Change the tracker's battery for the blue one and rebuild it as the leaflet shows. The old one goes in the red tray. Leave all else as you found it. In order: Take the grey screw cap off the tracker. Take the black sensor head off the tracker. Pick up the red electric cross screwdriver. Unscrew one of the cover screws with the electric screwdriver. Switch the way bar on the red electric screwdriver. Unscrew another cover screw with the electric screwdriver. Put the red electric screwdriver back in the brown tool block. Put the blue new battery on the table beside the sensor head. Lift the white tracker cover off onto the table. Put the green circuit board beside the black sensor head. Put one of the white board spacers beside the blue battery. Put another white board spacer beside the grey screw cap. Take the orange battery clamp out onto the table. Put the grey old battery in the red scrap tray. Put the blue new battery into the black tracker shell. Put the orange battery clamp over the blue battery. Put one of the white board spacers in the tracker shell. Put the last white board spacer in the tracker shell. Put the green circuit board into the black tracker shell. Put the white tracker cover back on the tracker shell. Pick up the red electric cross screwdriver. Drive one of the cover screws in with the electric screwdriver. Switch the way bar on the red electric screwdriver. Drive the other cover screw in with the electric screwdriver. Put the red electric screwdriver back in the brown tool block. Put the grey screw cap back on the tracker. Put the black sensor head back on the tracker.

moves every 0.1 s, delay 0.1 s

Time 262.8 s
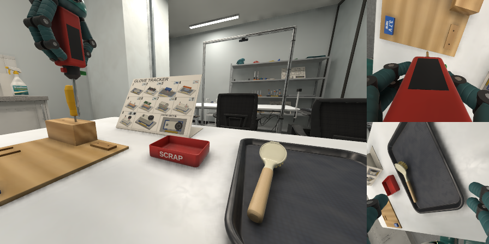C511 R602493260463577552544564437109t500436645i512563646m488562647e619453155 L437481326500600500524500597035t500525645i512473646m488473646e380449287 E534512

L482499506500503500500
L475499508500504500500
L470499510500504500500
L466499512500504500500
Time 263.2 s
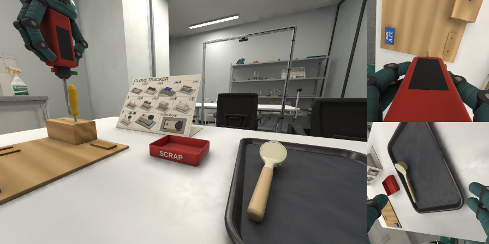C511 R602492260463577552544564438109t500436645i512563646m488562647e619453155 L427481330500600499529501596035t500525645i512473646m488473646e378449280 E534512

L465500510501504500500
L464501509501505500500e497494482
L464500512500505500500
L466500513500504501500
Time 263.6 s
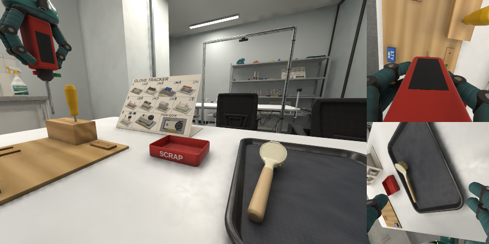C511 R602492260463577552544564438109t500436645i512563646m488562647e619453155 L411481334501600500535500594035t500525645i512473646m488473646e376448273 E534512

L467500514500504501500
L467500514501504500500
L468501515501503500500e502494500
L469502517
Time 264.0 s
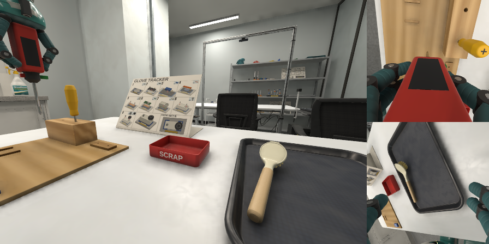C511 R602493260463577552544564437109t500436645i512563646m488562647e619453155 L396482341501600500540500591035t500525645i512473646m488473646e376447272 E534512

L471503520500501501500
L471503523
L475503524
L480503525
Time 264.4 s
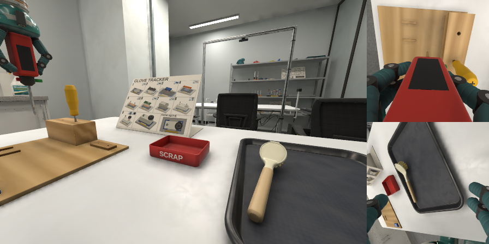C511 R602493260463577552544564437109t500436645i512563646m488562647e619453155 L384484350501600499541500591035t500525645i512473646m488473646e378445278 E534512

L489504527
L497505529
L504506530
L507506529
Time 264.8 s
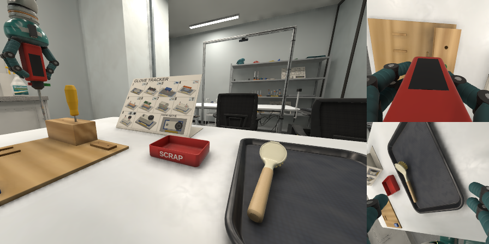C511 R602493260463577552544564437109t500436645i512563646m488562647e619453155 L382486362501600499541500591035t500525645i512473646m488473646e383445290 E534512

L508505525
L507503519
L505501512
L504500507
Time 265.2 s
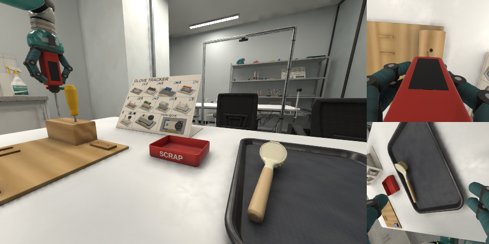C511 R602493260463577552544564437109t500436645i512563646m488562647e619453155 L384488371500600500541500591035t500525645i512473646m488473646e387446298 E534512

L502500503
hold
hold
hold
hold
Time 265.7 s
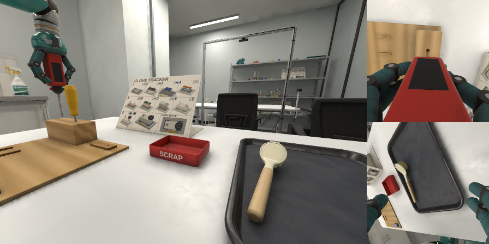C511 R602493260463577552544564437109t500436645i512563646m488562647e619453155 L385489372500600500541500591035t500525645i512473646m488473646e387446299 E534512

hold
L501498499
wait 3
L500500500
L501501500
L501503500
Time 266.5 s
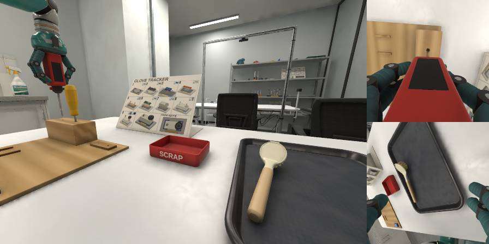C511 R602493260463577552544564437109t500436645i512563646m488562647e619453155 L385489372500600500541500591035t500525645i512473646m488473646e387446299 E534512

L500504501
L500504501
L500504501
L500505500
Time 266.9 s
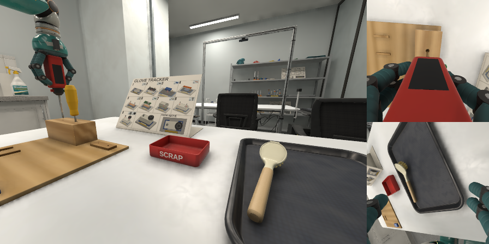C511 R602493260463577552544564437109t500436645i512563646m488562647e619453155 L385491372500600500541500591035t500525645i512473646m488473646e387446299 E534512

L500505500
L500505500
L500505500
L500504499
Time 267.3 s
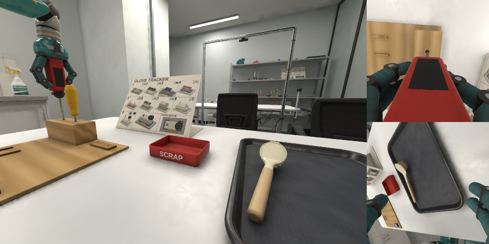C511 R602493260463577552544564437109t500436645i512563646m488562647e619453155 L385493372500600500541500591035t500525645i512473646m488473646e387446298 E534512

L501504499
L501504499
L500504500
L500505500
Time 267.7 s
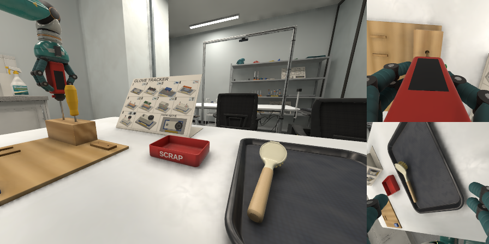C511 R602493260463577552544564437109t500436645i512563646m488562647e619453155 L385496372500600500541500591035t500525645i512473646m488473646e386446298 E534512

L500505499
L500505499
L500504500
L500504500e498504500
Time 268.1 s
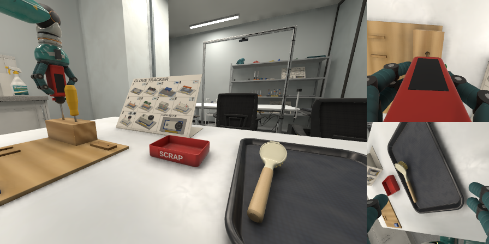C511 R602493260463577552544564437109t500436645i512563646m488562647e619453155 L385498372500600500541500591035t500525645i512473646m488473646e386446297 E534512

L500504500
L500504499
L500505499
L500505500
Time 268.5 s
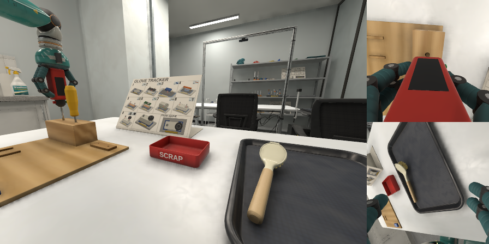C511 R603493261463577553544564437109t500436645i512563646m488562647e619453156 L387501375500600500542500591035t500525645i512473646m488473646e387448300 E534512

L500504500
L500504500
L500504499
L500505500
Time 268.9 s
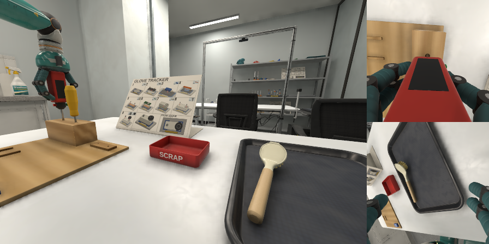C511 R603493261463577553544564437109t500436645i512563646m488562647e619453156 L387503375500600500542500591035t500525645i512473646m488473646e387448300 E534512

L500505500
L500504500
L500503500
L500502500
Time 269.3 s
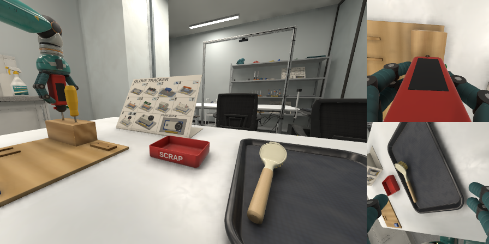C511 R603493261463577553544564437109t500436645i512563646m488562647e619453156 L387506375500600500542500591035t500525645i512473646m488473646e387448300 E534512

L500501500
L500500500
hold
hold
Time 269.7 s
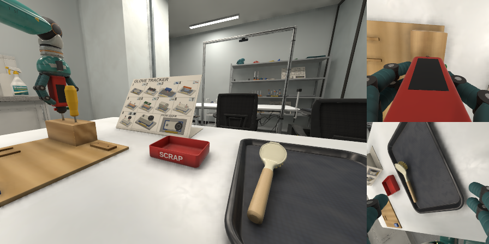C511 R603493261463577553544564437109t500436645i512563646m488562647e619453156 L387507375500600500542500591035t500525645i512473646m488473646e387448300 E534512

L500499500
L500500500
L501501500
hold
L500500500
L500500500
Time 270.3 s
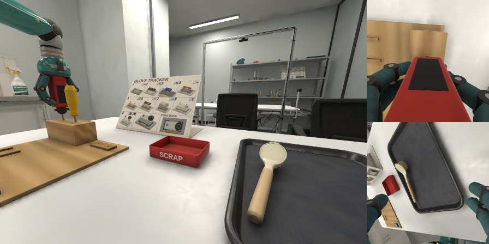C511 R603493261463577553544564437109t500436645i512563646m488562647e619453156 L387507375500600500542500591035t500525645i512473646m488473646e387448300 E534512

L500501500
hold
hold
L501500499
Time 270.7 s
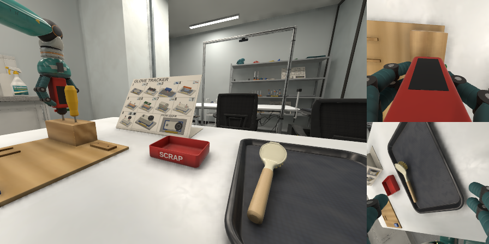C511 R603493261463577553544564437109t500436645i512563646m488562647e619453156 L387508375500600500542500591035t500525645i512473646m488473646e387448300 E534512

hold
L500499500
hold
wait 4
L500500500t500474490i500521494m500521494
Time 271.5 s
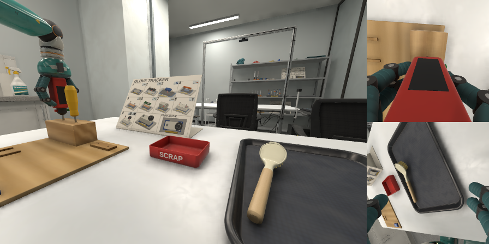C511 R603493261463577553544564437109t500436645i512563646m488562647e619453156 L387508375500600500542500591036t500526645i512473647m488473647e387448300 E534512

Lt500489497i500509498m500509498
Lt500501500i500499500m500499500
Lt500502500i500498500m500498500
Lt500503500i500497500m500497500
Lt500503500i500497500m500497500
Lt500511500i500490500m500490500
Lt500512500i500490500m500490500
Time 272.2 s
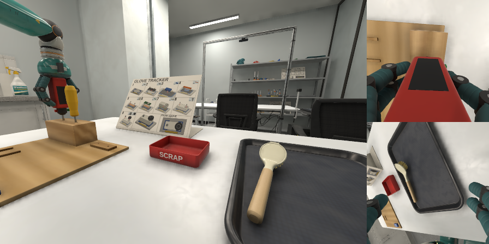C511 R603493261463577553544564437109t500436645i512563646m488562647e619453156 L387508375500600500542500591044t500530645i512469647m488469647e387448300 E534512

Lt500509500
hold
hold
hold
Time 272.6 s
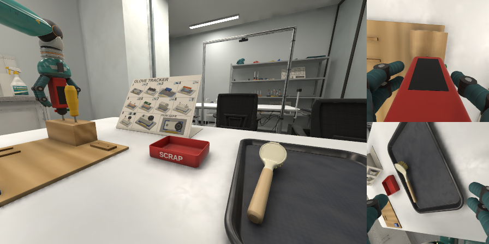C511 R603493261463577553544564437109t500436645i512563646m488562647e619453156 L387508375500600500542500591063t500540645i512460647m488460647e387448300 E534512

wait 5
L500497500
L499492500
L499486500i500501500m500501500
L499480500
L500476500
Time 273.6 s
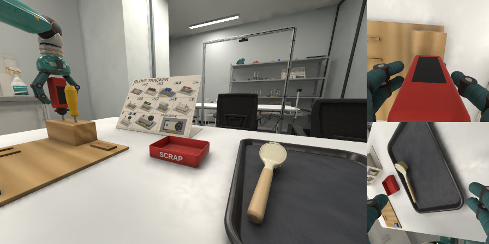C511 R603493261463577553544564437109t500436645i512563646m488562647e619453156 L387504375500600500542500591063t500540645i512460647m488460647e387447300 E534512

L501473500
L500472500
L499472500
L500472500
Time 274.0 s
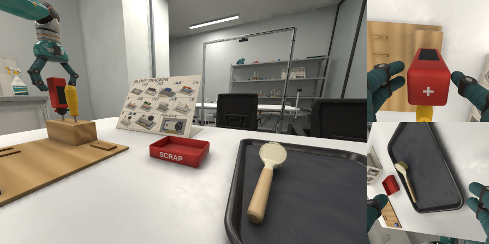C511 R603493261463577553544564437109t500436645i512563646m488562647e619453156 L387492375500600500542500591063t500540645i512461647m488461647e388447301 E534512

L500473499
L499478494
L498484487
L496491479e489500482
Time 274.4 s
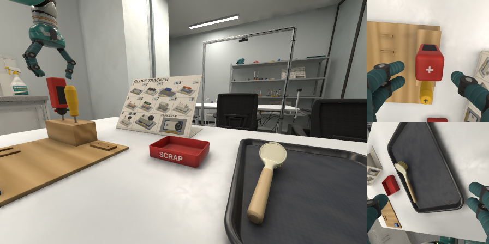C511 R603493261463577553544564437109t500436645i512563646m488562647e619453156 L387481373500600500542500591063t500540645i512461647m488461647e388446301 E534512

L495496474
L495499473e487494472
L496500473e490489470
L501504474
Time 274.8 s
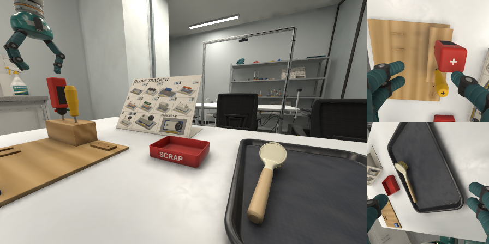C511 R603493261463577553544564437109t500436645i512563646m488562647e619453156 L385479362500600500542500591063t500540645i512461647m488461647e383443289 E534512

L506508475
L508511476
L507511477
L506510481
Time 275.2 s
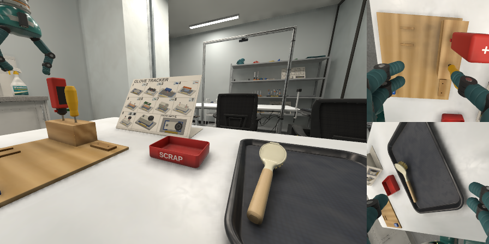C511 R603493261463577553544564437109t500436645i512563646m488562647e619453156 L387483351500600500542500591063t500540645i512461647m488461647e379443278 E534512

L505507486
L503505491
L502503494
hold
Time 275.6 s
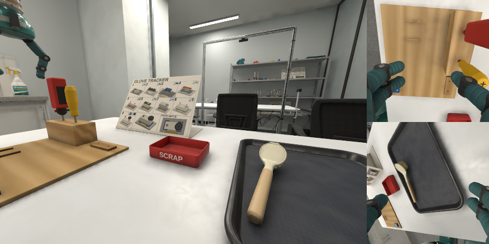C511 R603493261463577553544564437109t500436645i512563646m488562647e619453156 L389486346500600500542500591063t500540645i512461647m488461647e378443273 E534512

hold
hold
B500499501
B499494502
B497488504
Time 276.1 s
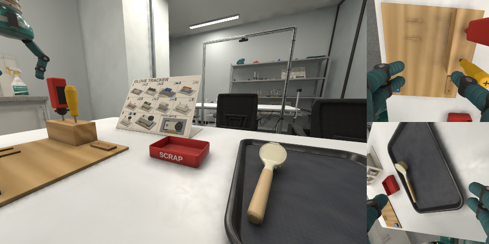C511 R603493261463577553544564437109t500436645i512563646m488562647e620453155 L389487345500600500542500591063t500540645i512461647m488461647e379443272 E534512

B495482506
B494476509
B493472510
B492468511
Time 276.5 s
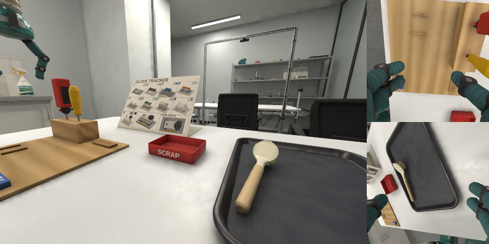C511 R603491262463577552544564437109t500436645i512563646m488562647e622451157 L388484345500600500541500591063t500540645i512461647m488461647e380441271 E534512

B491466512
B491466512
B492466512
B492467512
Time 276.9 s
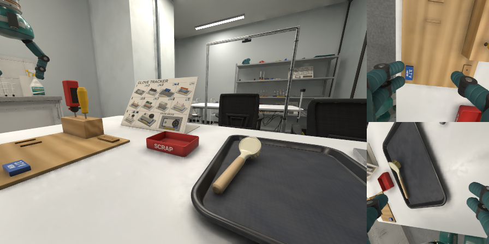C511 R604492257463577553544564437109t500436645i512563646m488562647e621452152 L390485342500600500542500591063t500540645i512461647m488461647e380442268 E534512

B493469512
B493473510
B494477508
B496483506
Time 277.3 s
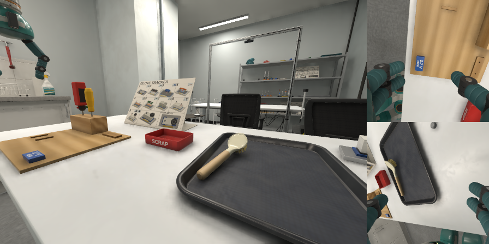C511 R601492261463577552544564437109t500436645i512563646m488562647e619451156 L387484344500600500542500591063t500540645i512461647m488461647e377441271 E534512

B497488504
hold
hold
hold
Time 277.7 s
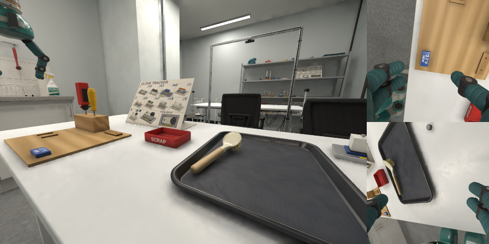C512 R606490261463577553543564437109t500436645i512563646m488562647e621450156 L393483347500600500543500590063t500540645i512461647m488461647e381440275 E534512

hold
hold
hold
hold
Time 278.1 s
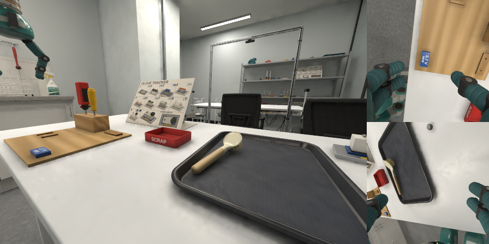C512 R606490261464577553543564437109t500436645i512563646m488562647e621450156 L393483347500600500543500590063t500540645i512461647m488461647e382440275 E534512

hold
L501504499
L503510498500501500500t500499500
L505517497t500495500i500503500m500503500
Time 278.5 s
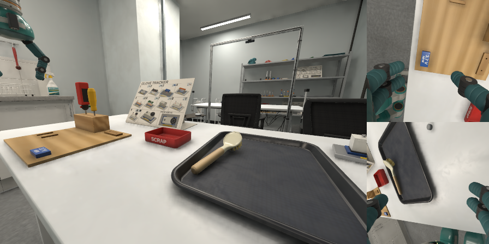C512 R606490261464577553543564437109t500436645i512563646m488562647e621450156 L393485347500600500543500590063t500540645i512461647m488461647e381440274 E534512

L505523496500502500500t500498500i500502500m500502500
L506529495500502500500t500494499i500505499m500505499
L507532494500502500500t500499500i500501500m500501500e495511495
L508532495500503500500t500501500e492524498
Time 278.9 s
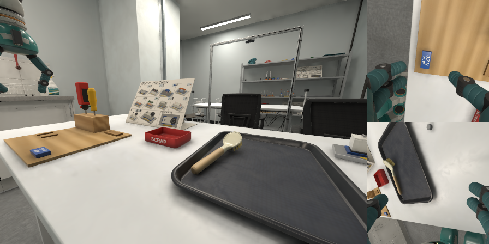C512 R606490261464577553543564437109t500436645i512563646m488562647e621450156 L396497345500600500546500589054t500535645i512464646m488464646e380442272 E534512

L507523498e494522500
L504510500t500501500
L501502500
hold
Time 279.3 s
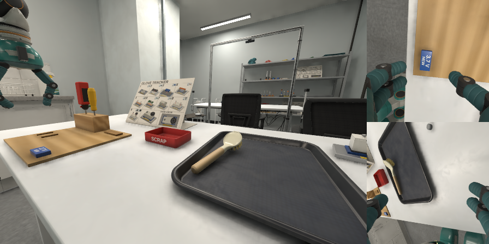C512 R606490261464577553543564437109t500436645i512563646m488562647e621450156 L398503344500600500547500588057t500537645i512463647m488463647e379448272 E534512

hold
L500503500t500498500i500503500m500503500
L501506500500501500500t500496500
L501511501500502500500t500487498i500510499m500510499
L502514501500502500500t500497500i500503500m500503500
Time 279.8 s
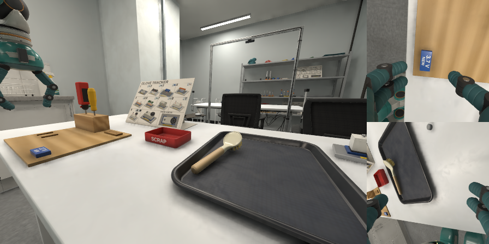C512 R606490261464577553543564437109t500436645i512563646m488562647e621450156 L398505345500600500548500588052t500535645i512465647m488466647e379448273 E534512

L503518501500502500500t500487497i500511498m500511498
L504521501500503500500t500504501i500498500m500498500e499505503
L504522500
L504521499500502500500i500495501m500495501
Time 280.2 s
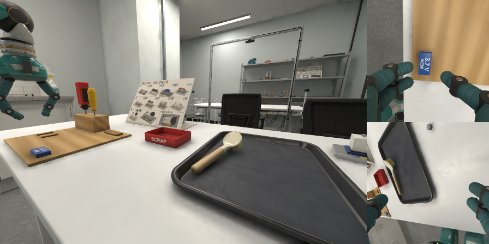C512 R606490261464577553543564437109t500436645i512563646m488562647e621450156 L399514345500600500551500586039t500528644i512472646m488472646e378449274 E534512

L504521496
L505520495i500500501
L504519494
L503520494e502493499
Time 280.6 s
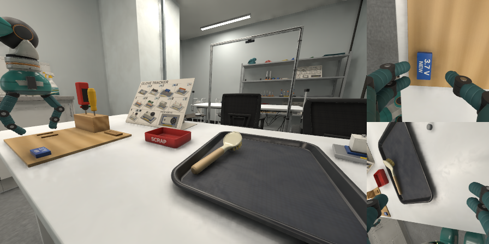C512 R606490261464577553543564437109t500436645i512563646m488562647e621450156 L401523343500600499552501585047t500533645i512468647m488468646e378449274 E534512

L503519494e503488502
L504518494t500499500i500501499e504487504
L503515496m500501500
L502512497e503493504
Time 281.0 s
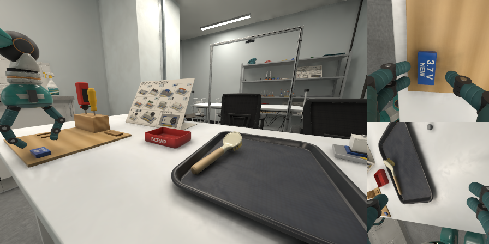C512 R606490261464577553543564437109t500436645i512563646m488562647e621450156 L403531341500600499552501585047t500532645i512469647m488468646e380445276 E534512

L501508498
L501505499e502493503
hold
hold
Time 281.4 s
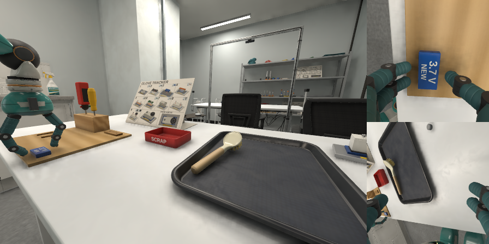C512 R606490261464577553543564437109t500436645i512563646m488562647e621450156 L403534340500600500552500585046t500532645i512470646m488469646e381442277 E534512

hold
hold
L500501500
L500502500
L500502500
